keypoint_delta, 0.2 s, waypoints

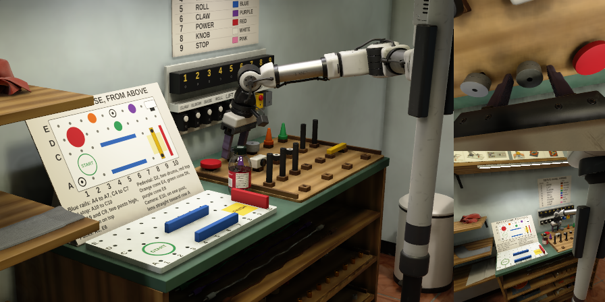R 21 531 1898, -20 97 14, -59 -1 -81, 62. Base. Camera 568, 0 27 96, 100 -1 0

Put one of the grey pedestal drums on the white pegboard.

R500500500477499468523500532 B500500500
